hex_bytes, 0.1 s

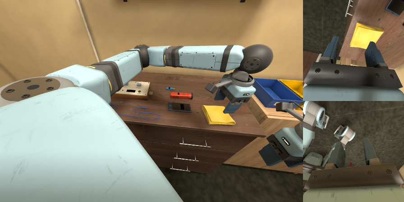R 336 313 109, 0 100 0, 100 0 -6, 42. L 283 304 303, 0 100 0, -7 0 100, 60. Camera 1281, 0 69 72, 100 0 0

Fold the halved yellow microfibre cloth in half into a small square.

8008008008008008008DC8008008008008008005D8
